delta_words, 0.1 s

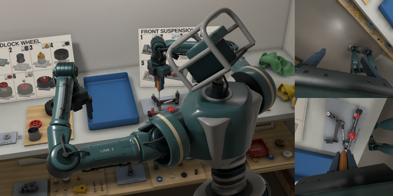R 18 1058 1581, 1 100 0, 61 -1 -79, 20. L -283 905 1138, 0 100 0, 79 0 62, 110. Base. Camera 1213, -2 58 81, 100 3 0

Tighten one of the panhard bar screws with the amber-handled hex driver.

R down 1 near 1 cw 28 close 5 L right 0 B500500500
